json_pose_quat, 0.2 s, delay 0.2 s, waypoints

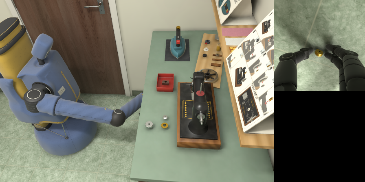R 707 168 24, -4 -4 -100, 43 -90 2, 36, tips 0 -30 176, 15 29 178, -15 28 178. Base. Camera 1082 -1147 1801, -21 68 -70, 97 21 -9
{"arm": {"position": [0.707, 0.168, 0.024], "rotation": [0.015, 0.975, 0.221, -0.024], "gripper": 0.036, "thumb": [0.000, -0.030, 0.176], "index": [0.015, 0.029, 0.178], "middle": [-0.015, 0.028, 0.178]}, "base": [0.000, 0.000, 0.000]}

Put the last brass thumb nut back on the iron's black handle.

{"arm": {"position": [0.707, 0.168, 0.023], "gripper": 0.035, "index": [0.015, 0.028, 0.178], "middle": [-0.015, 0.029, 0.178]}, "base": [-0.001, 0.000, 0.000]}
